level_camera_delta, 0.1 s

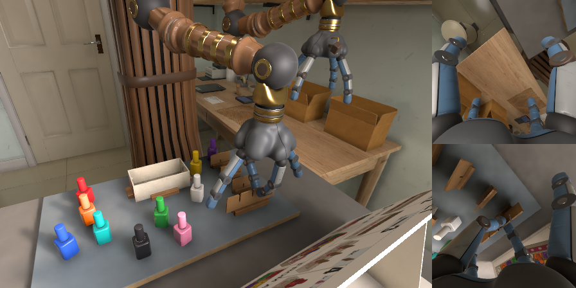R 110 372 455, 0 100 -1, 47 0 -89, 0, tips 0 -7 178, 127 0 172, 0 9 178, -127 0 172. L 335 227 793, 0 100 -1, -79 -1 -61, 195, tips 0 110 179, 110 0 179, 0 -110 179, -110 0 179. Camera 445, 1 49 87, 100 -2 0

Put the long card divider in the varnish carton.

R500491500500500500500t500515490i495500503m500478485r505500503 L500500500
